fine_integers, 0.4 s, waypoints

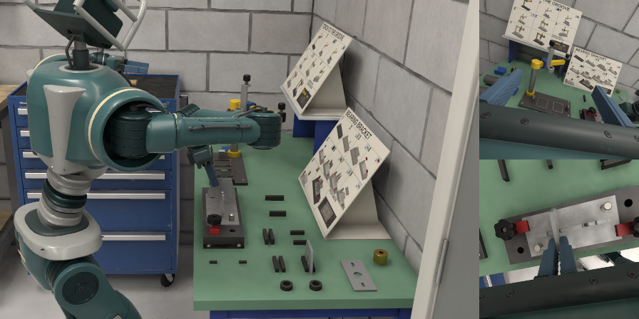R 389 -37 109, 31 -18 -93, -52 -85 -1, 5. L 386 400 358, 87 -48 -12, -47 -88 8, 110. Base. Camera -418 -1258 750, 55 75 -36, 82 -58 4
38908,-3662,10895,28883,-8147,5385,531,38584,39964,35753,20586,-4421,17810,11000,0,0,0

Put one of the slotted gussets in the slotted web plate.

38936,-3687,9723,28888,-8141,5381,0,38615,39974,35735,20587,-4419,17806,11000,3,-6,-1
